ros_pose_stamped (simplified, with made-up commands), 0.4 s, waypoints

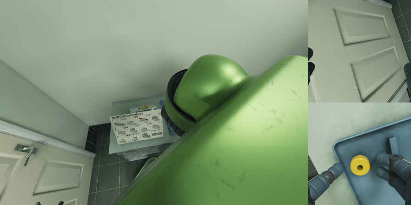R -114 -763 38, 0 0 -100, 79 62 0, 46, tips 0 -32 145, 12 31 147, -12 31 146. L 426 421 184, 68 18 -71, -68 -18 -71, 126, tips 0 75 145, 12 -74 147, -12 -74 147. Base. Head -52 55. Camera 75 -59 991, 35 -45 -82, -79 -61 0
right_pose: {position: {x: -0.1138, y: -0.7631, z: 0.0380}, orientation: {x: 0.438, y: 0.899, z: 0.000, w: 0.000}}
right_gripper: {position: 0.0458}
right_thumb: {thumb_x: 0.0000, thumb_y: -0.0321, thumb_z: 0.1454}
right_index: {index_x: 0.0115, index_y: 0.0305, index_z: 0.1470}
right_middle: {middle_x: -0.0115, middle_y: 0.0310, middle_z: 0.1465}
left_pose: {position: {x: 0.4264, y: 0.4207, z: 0.1839}, orientation: {x: -0.733, y: 0.562, z: -0.233, w: 0.305}}
left_gripper: {position: 0.1261}
left_thumb: {thumb_x: 0.0000, thumb_y: 0.0752, thumb_z: 0.1454}
left_index: {index_x: 0.0115, index_y: -0.0741, index_z: 0.1465}
left_middle: {middle_x: -0.0115, middle_y: -0.0741, middle_z: 0.1465}
base: {forward: 0.0000, left: 0.0000, turn_left: 0.000}
head: {pan: -0.909, tilt: 0.959}

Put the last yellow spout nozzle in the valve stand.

right_pose: {position: {x: -0.1139, y: -0.7629, z: 0.0337}, orientation: {x: 0.438, y: 0.899, z: -0.001, w: 0.000}}
right_gripper: {position: 0.0440}
right_thumb: {thumb_x: 0.0000, thumb_y: -0.0297, thumb_z: 0.1454}
right_index: {index_x: 0.0115, index_y: 0.0276, index_z: 0.1470}
right_middle: {middle_x: -0.0115, middle_y: 0.0285, middle_z: 0.1464}
left_pose: {position: {x: 0.4263, y: 0.4208, z: 0.1839}, orientation: {x: -0.733, y: 0.562, z: -0.233, w: 0.304}}
head: {pan: -0.907, tilt: 0.959}
